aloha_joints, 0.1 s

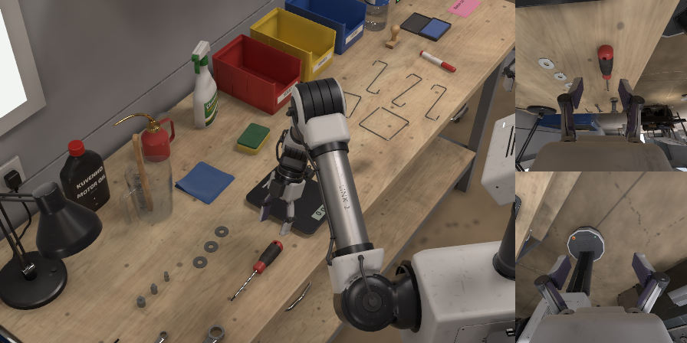R joints 156 0 83 0 -72 0, 564 -248 412, 0 0 -100, 0 -100 0, 96. L joints 126 5 98 -30 -47 150, 509 345 100, -27 30 -91, -77 -63 2, 58. Torso joints 755. Camera -671 536 1479, 70 -9 -71, -14 -99 -1
[2.204, 0.086, 1.716, -0.522, -0.824, 2.611, 0.61, 2.720, 0.000, 1.454, -0.001, -1.264, 0.000, 1.00, 0.755]

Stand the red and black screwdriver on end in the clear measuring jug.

[2.135, 0.071, 1.694, -0.503, -0.824, 2.736, 0.61, 2.722, 0.000, 1.456, 0.000, -1.264, 0.000, 1.00, 0.755]
